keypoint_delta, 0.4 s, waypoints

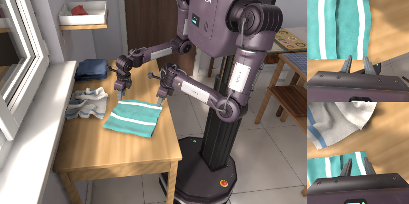R -170 762 978, -16 99 5, 31 0 95, 34. L 37 761 924, -23 97 7, 32 1 95, 34. Base. Camera 1577, 0 64 77, 100 0 0

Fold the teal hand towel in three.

R497537509500500501500500501 L499537515500500500500500500 B500500500
